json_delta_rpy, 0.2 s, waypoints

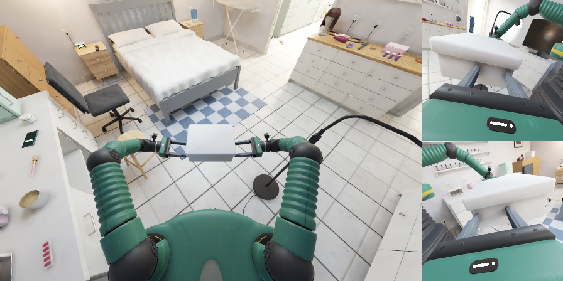R 542 -139 891, 0 98 -18, 100 0 0, 69. L 541 145 890, 0 -98 -18, -100 0 0, 68. Base. Head 0 54. Camera 107 1 1590, 58 0 -82, 0 -100 0

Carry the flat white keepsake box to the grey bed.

{"right": {"position": {"x": -0.8, "y": 9.2, "z": 0.3}, "rotation": {"roll": 0.3, "pitch": -0.1, "yaw": 0.9}}, "left": {"position": {"x": -0.3, "y": -11.3, "z": 0.9}, "rotation": {"roll": -0.1, "pitch": 0.0, "yaw": -0.7}}, "base": {"forward": 0.1, "left": 0.1, "turn_left": 0.3}, "head": {"pan": 0.1, "tilt": 0.0}}
